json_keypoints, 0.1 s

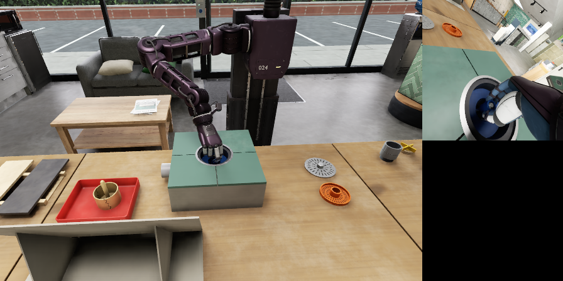R 433 -259 85, 0 0 -100, 93 37 0, 17, tips 13 24 105, 20 53 106, 5 54 105, -8 34 53, -17 33 48. Base. Camera 1027 -313 567, -82 6 -57, 8 100 -1
{"arm": {"points": [432.7, -259.6, 204.9, 415.7, -266.3, 84.8, 449.9, -252.5, 84.9], "thumb": [12.6, 24.4, 104.9], "index": [20.1, 53.3, 106.0], "middle": [5.3, 54.4, 105.3], "ring": [-8.1, 33.9, 53.1], "little": [-17.4, 33.0, 48.3]}, "base": [0.0, 0.0, 0.000]}

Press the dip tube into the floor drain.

{"arm": {"points": [431.7, -259.5, 206.5, 416.2, -265.6, 86.5, 447.5, -253.0, 86.5], "thumb": [12.6, 25.0, 104.8], "index": [20.2, 52.1, 106.1], "middle": [5.3, 53.2, 104.8], "ring": [-8.2, 33.9, 53.7], "little": [-17.2, 33.0, 48.4]}, "base": [0.0, -0.2, 0.000]}
